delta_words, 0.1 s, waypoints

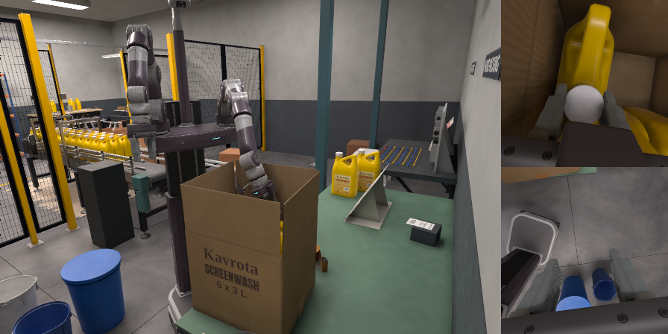R -399 264 1054, 2 99 -13, -48 -11 -87, 60. L 74 496 1021, 38 90 -21, -51 2 -86, 44. Base. Camera 806, -1 29 96, 100 3 0

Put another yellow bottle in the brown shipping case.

R left 3 up 1 away 3 tipaway 0 L left 5 down 2 away 4 ccw 1 open 16 B500500500
